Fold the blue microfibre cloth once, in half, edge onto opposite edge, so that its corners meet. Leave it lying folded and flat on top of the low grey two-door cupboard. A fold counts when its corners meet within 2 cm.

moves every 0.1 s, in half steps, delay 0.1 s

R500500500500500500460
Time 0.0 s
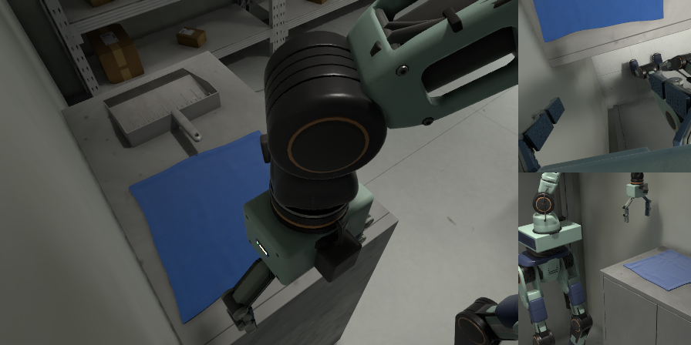C551 R508605292500600500582500558138e585494294

R500504514500500500460
R498510539500502500460
R497518565500502500460
R496522581500504500460
R495526594500504500460
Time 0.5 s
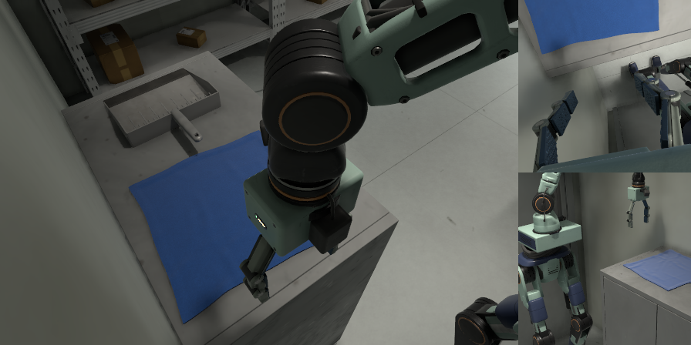C551 R508607301500600500582500557092e583494296

R495528602500504500460
R497530606500504500462
R497530606
R495530606502504502500
R493532606502504502500
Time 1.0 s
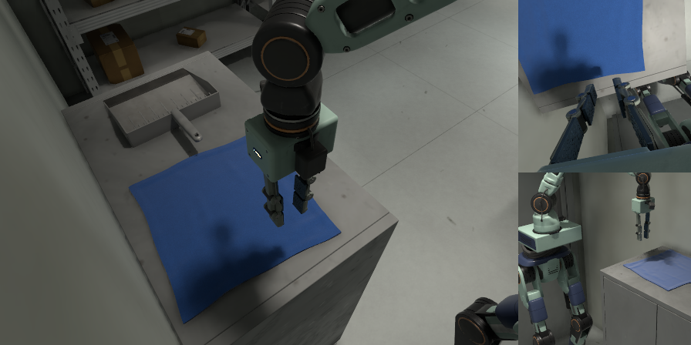C551 R506616332500600500584500554032e576500308

R495532602500504500500
R497536604500504500500
R497538593502504502500
R498538581502504502500
R497540563
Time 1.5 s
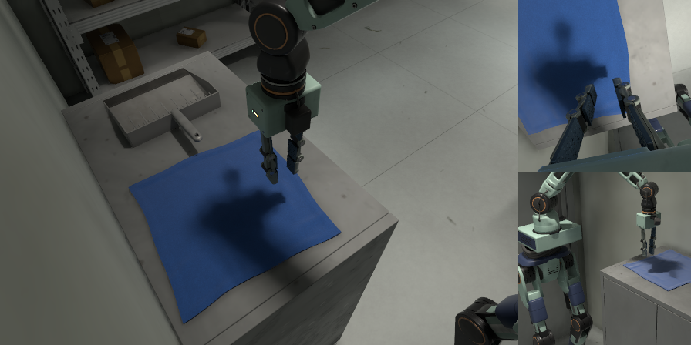C551 R505626358500600500586500550032e568509321

R498540543
R499528520
R499510506
hold
hold
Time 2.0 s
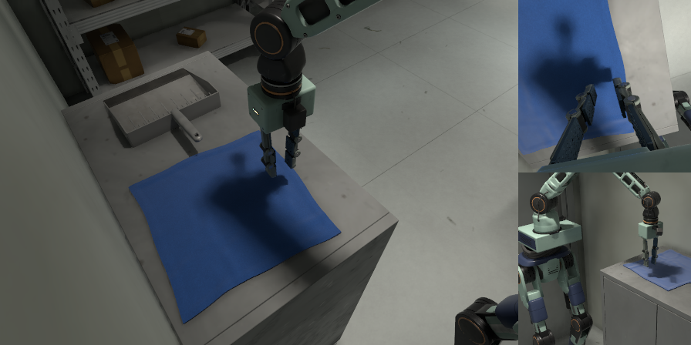C551 R505632364500600500587500550032e566513326

R500502498
R501514496
R505528491
R504536489
R504540489
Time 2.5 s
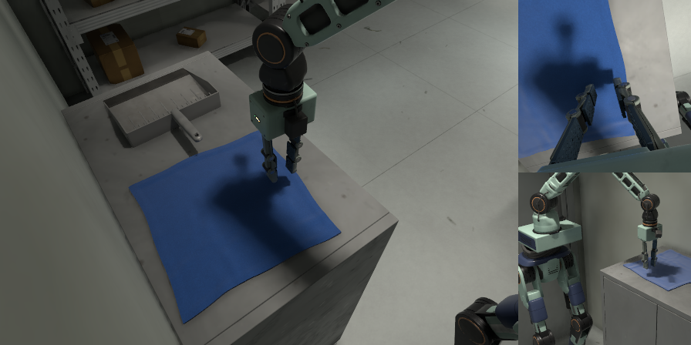C551 R506636363500600500587500550032e565514326

R503538493
R502532498
R502524498
R502518500
hold
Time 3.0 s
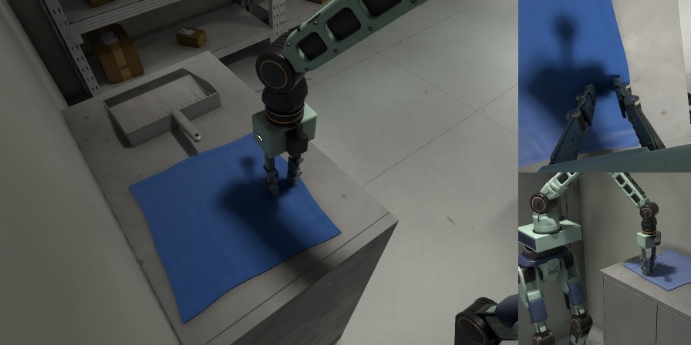C551 R506644362500600500587500550032e562517327

hold
R508506503
R517504508
R526504512
R533504515
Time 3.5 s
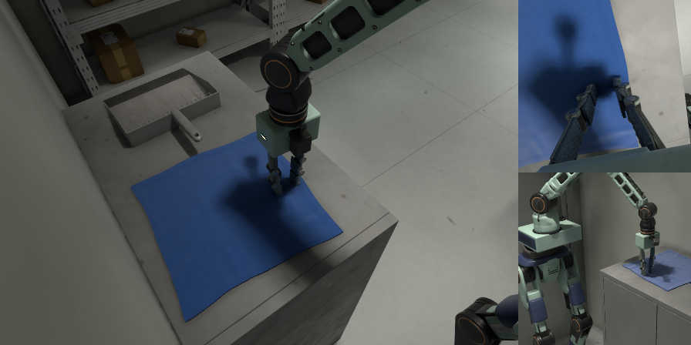C551 R508644363499600500586501550032e563517327

R535504515
R533504515
R528504514
R522502509
R510490499
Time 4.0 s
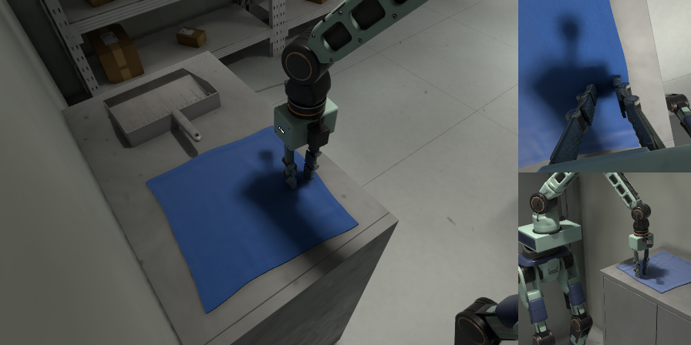C551 R516644366499600500587501550032e567514329

R496476488
R480466473
R469464456
R459468441
R451472430
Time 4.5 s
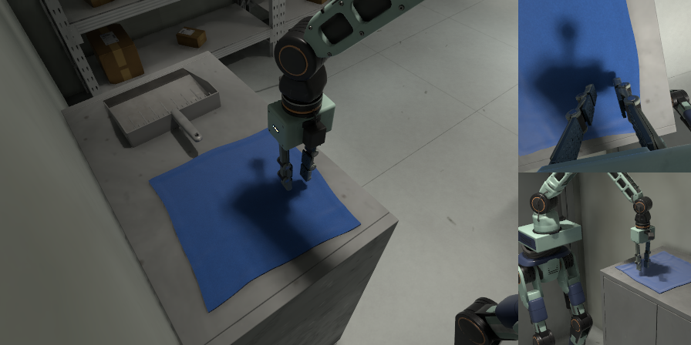C551 R511637359499600500587500550032e568511325

R447478425
R446482421
R446486421
R444488419
R444490419
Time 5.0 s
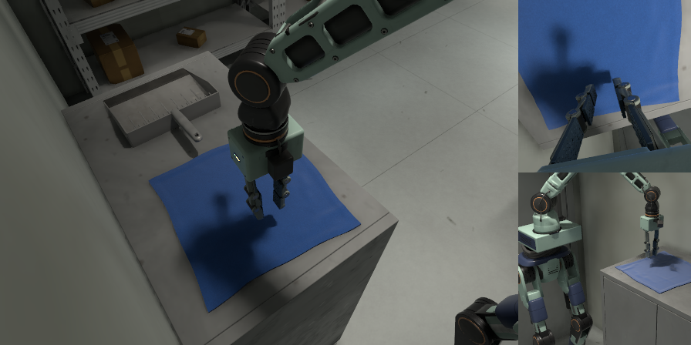C551 R497631338500600500587500550032e564511314

R444492419
R444494419
R446498423
R453500430
R459502439
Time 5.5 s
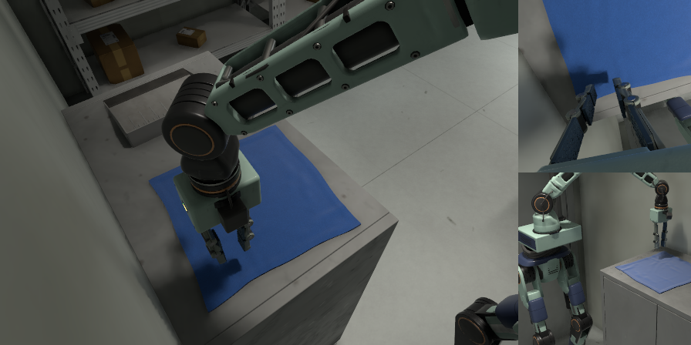C551 R481630315500600500587500550032e555517302

R467506454
R477508465
R487506482
R495502493
hold
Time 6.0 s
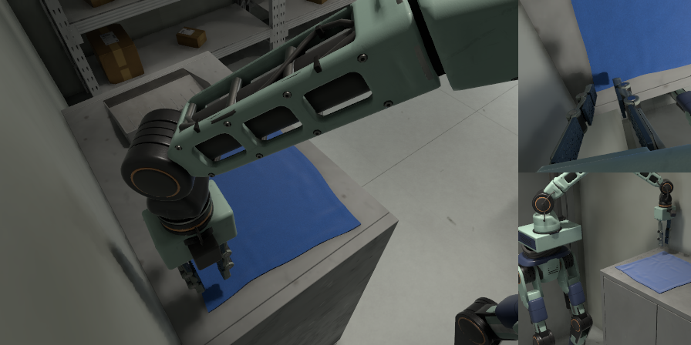C551 R475631307500600500587500550032e552521299

hold
R501514496
R503530492
R503542490
R503544492
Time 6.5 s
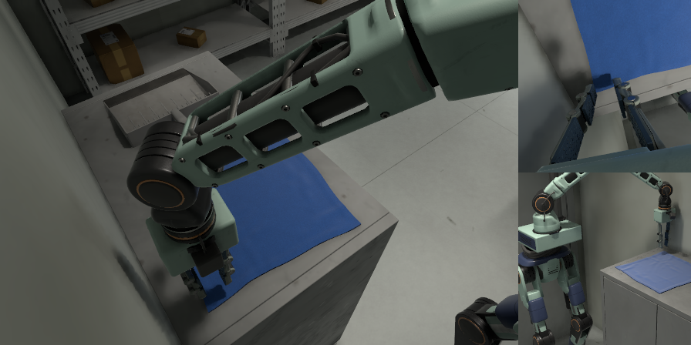C551 R475635306500600500587500550032e551522298

R503540495
R502534498500502500500
R500524498
R500518500500500500492
R504510501
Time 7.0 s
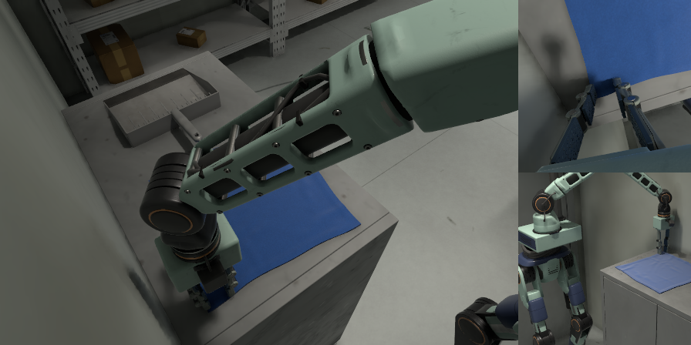C551 R476644305500600500587500549032e548526298

R507508505500500500490
R509508505500500500490
R511508504500500500490
R511506504
R509506505500500498495
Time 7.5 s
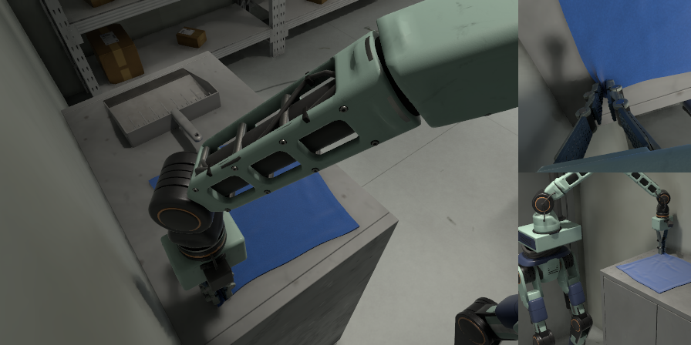C551 R477644306499600500587501550009e549525298

R509506505500500498495
R507506505
hold
R504504501
R504494501500500498490
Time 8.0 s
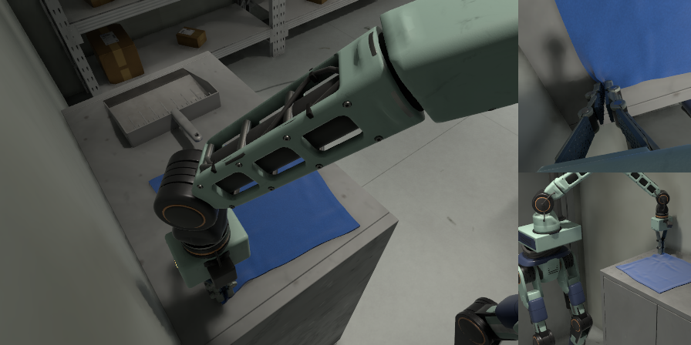C551 R478645306499600500587500550004e549524299

R507482503
R507472505
R509466505
R511464506
R513466508
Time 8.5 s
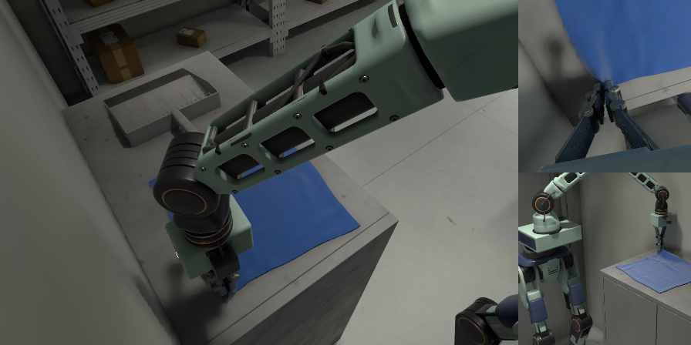C551 R480638307500600500587500550004e552521299

R509478505
R502492502
hold
hold
hold
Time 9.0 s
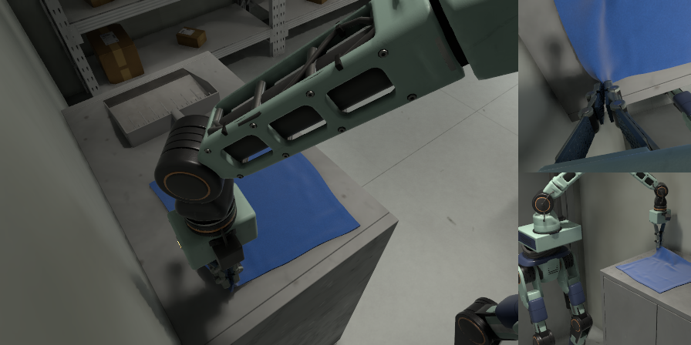C551 R482635308500600500587500550004e554518299

R515482508497500505500
R531462518495500509500
R550448527492500515500
R561450533488500518500
R575456542487500520500
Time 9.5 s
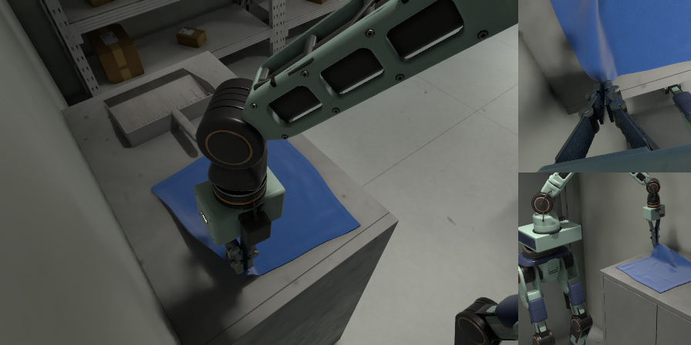C551 R492625313490599495586511550004e568505304

R582464547485500520500
R588478548485500522500
R590492550487500522500
R588508550487500520500e572478538
R586522548487500520500e555490545
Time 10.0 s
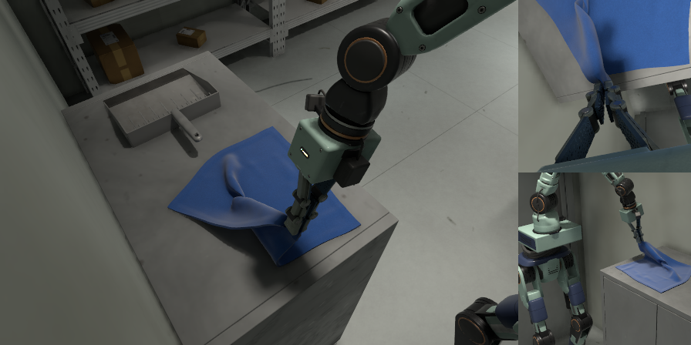C551 R515621326470594483581535547004e592493315

R579540545486500518500
R571552540488500516500
R557560532494498511500
R542560524
R526552512
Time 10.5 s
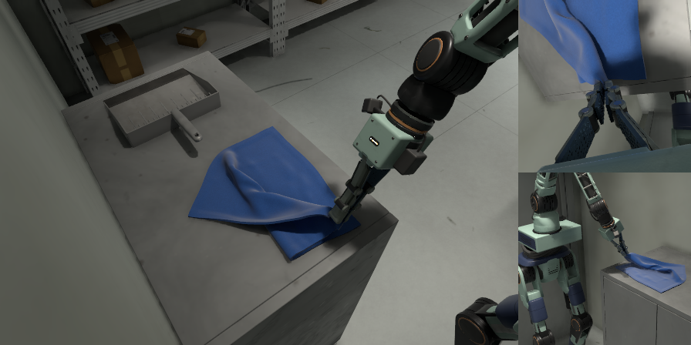C551 R532635336458588476576548544004e600497334

R513540506500500500500
R505522503
hold
hold
hold
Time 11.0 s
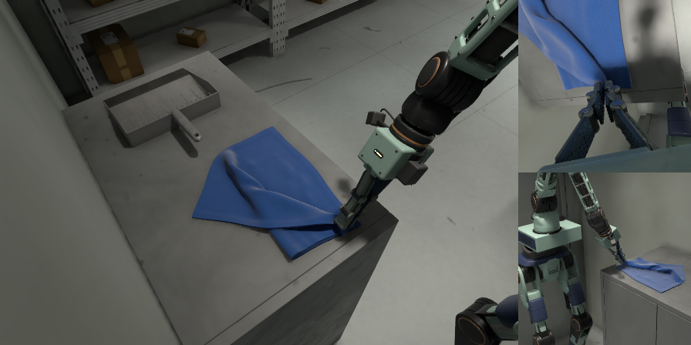C551 R534641337459588476576548544004e599501340

R500502500
R500504502500500500528
R503502504
R507498505
R516492510
R520482513
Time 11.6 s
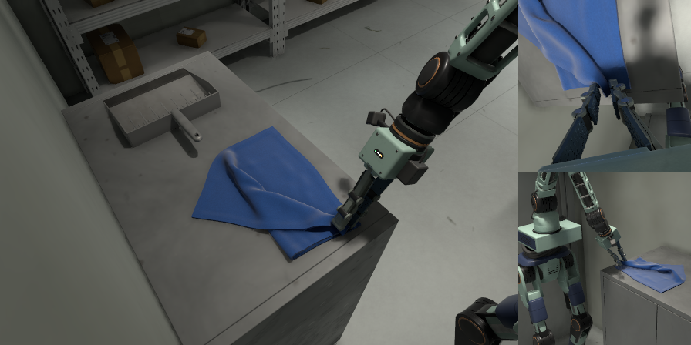C551 R535641337459588476576548544026e600501340

R521464517502500498500
R511448517503500495500
R482438515506498489500
R451436513508498485500
R425448511510498484500
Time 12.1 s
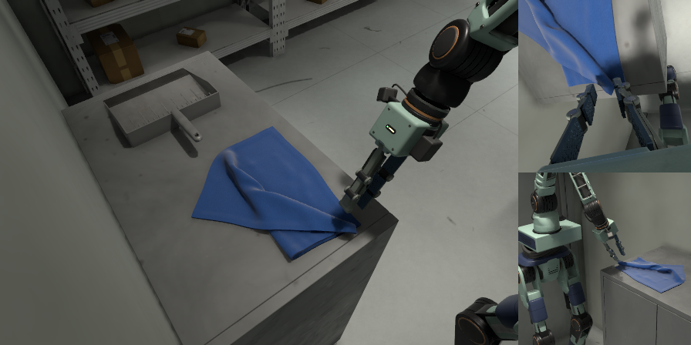C551 R537630341462590478578544545032e602494328

R411462511510498484500
R404478510510500482500
R402488510510500484500
R402498508510500484500
R400504510510500484500
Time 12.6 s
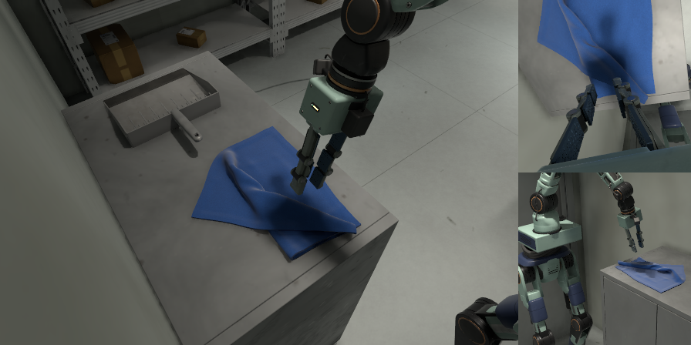C551 R511620345479597487583525550032e582499321

R403510512512498486500
R403516514512498486500
R405522514510498486500
R407526514510498486500
R419528512508500489500
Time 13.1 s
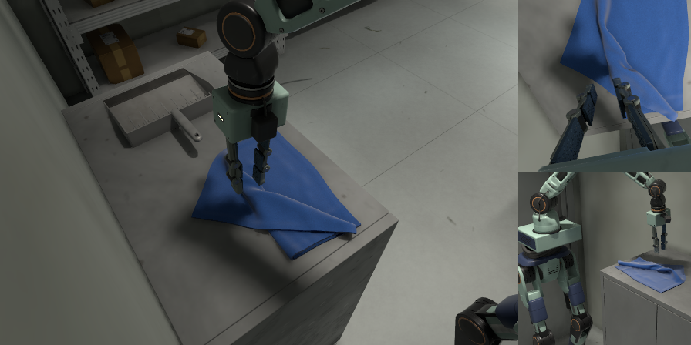C551 R487623348493600495585509552032e563514320

R429528512507500493500
R445524512506500497500
R459518510
R477512505
hold
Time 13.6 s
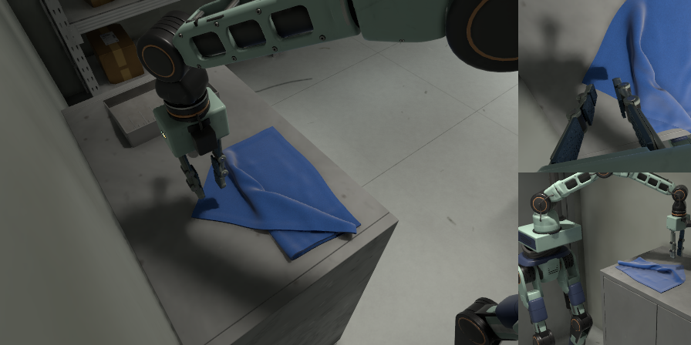C551 R469630352501600500585499553032e547536321

hold
hold
R497516496500498500500
R495532495
R495542495500498500500
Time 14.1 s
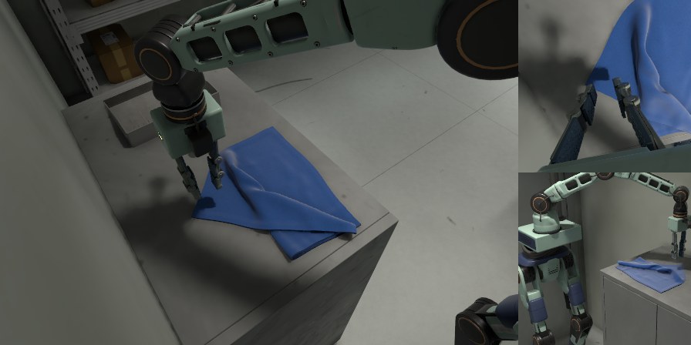C551 R469631351500600500585500553032e546536321

R497544496
R499542496500498500500
R500534498
R500526498
R500520500500500502492
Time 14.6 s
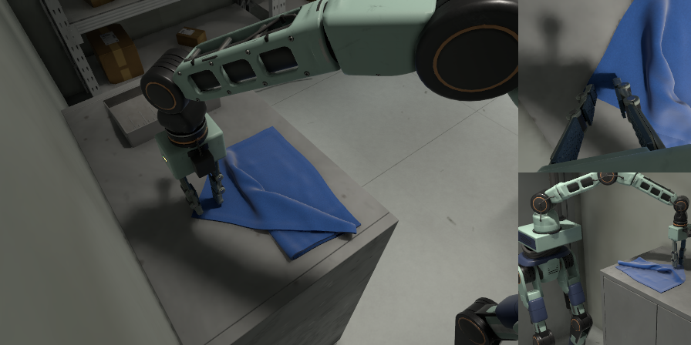C551 R468642350500600500584499554032e544542321

R502510502
R507508505500500500490
R509508505500500498490
R509508507500500498490
R509508507500500500492
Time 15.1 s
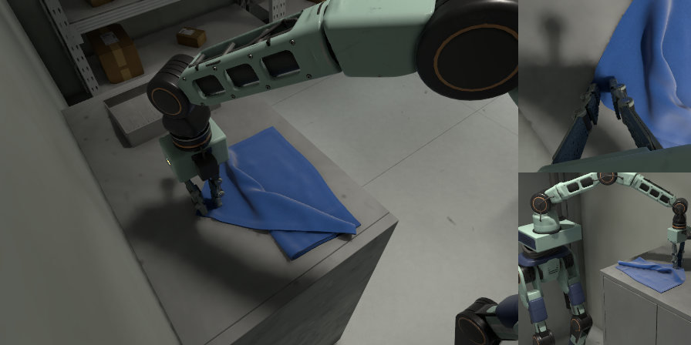C551 R469644351500600500584500554011e544541322

R509506507500500500494
R509504505
R507506505
hold
R502502502
